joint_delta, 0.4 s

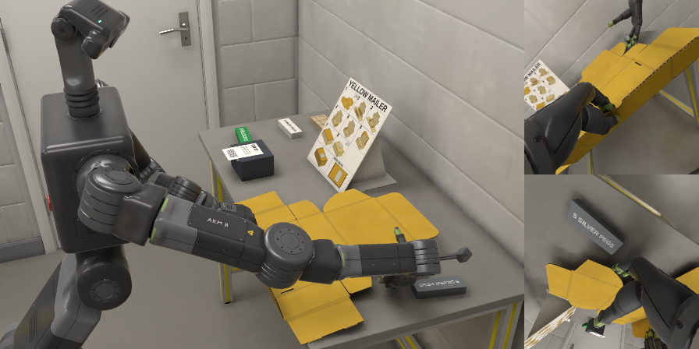R joints 68 24 -69 28 117 -72 89, 642 -180 887, 18 97 -14, -2 -14 -99, 96, tips 15 -12 123, 21 106 124, 4 106 125, -13 107 121, -28 104 102. L joints 20 23 -69 130 -19 -89 61, 329 15 852, 24 -4 -97, -96 16 -24, 0, tips 15 -38 124, 20 -51 126, 5 -49 125, -12 -46 121, -28 -49 109. Torso joints 327. Base. Camera 20 -1186 1802, 24 82 -51, 95 -30 -3

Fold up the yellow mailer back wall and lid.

Rt500500500i501501500m500500501r500501501l500500500 L500500501499501501500500t499470485i499522489m500506496r500502499l500500500 B500500500
